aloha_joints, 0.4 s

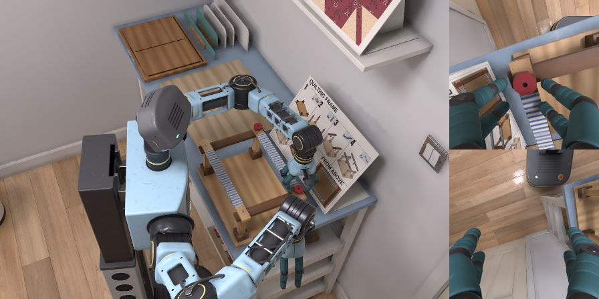R joints -12 125 34 123 128 -87 -44, 360 -251 1137, 0 0 -100, 0 100 0, 112, tips 19 -66 131, 19 66 131, -19 66 131, -19 -66 131. L joints 85 27 -79 94 86 -99 65, 480 75 1008, 1 0 -100, -100 0 -1, 43, tips 19 30 131, 19 -30 131, -19 -29 131, -19 29 131. Torso joints 711. Base. Camera 123 -807 2259, 8 64 -76, 99 -11 1
[1.485, 0.477, -1.374, 1.636, 1.495, -1.728, 1.142, 0.38, 0.019, 0.030, 0.131, 0.019, -0.030, 0.131, -0.019, -0.029, 0.131, -0.019, 0.029, 0.131, -0.211, 2.174, 0.600, 2.138, 2.241, -1.510, -0.776, 1.00, 0.019, -0.066, 0.131, 0.019, 0.066, 0.131, -0.019, 0.066, 0.131, -0.019, -0.066, 0.131, 0.711, 0.000, 0.000, 0.000]

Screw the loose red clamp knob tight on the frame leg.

[1.473, 0.469, -1.362, 1.686, 1.499, -1.745, 2.288, 0.39, 0.019, 0.030, 0.131, 0.019, -0.030, 0.131, -0.019, -0.029, 0.131, -0.019, 0.029, 0.131, -0.210, 2.175, 0.601, 2.137, 2.242, -1.511, -0.777, 1.00, 0.019, -0.066, 0.131, 0.019, 0.066, 0.131, -0.019, 0.066, 0.131, -0.019, -0.066, 0.131, 0.710, 0.000, 0.000, 0.000]
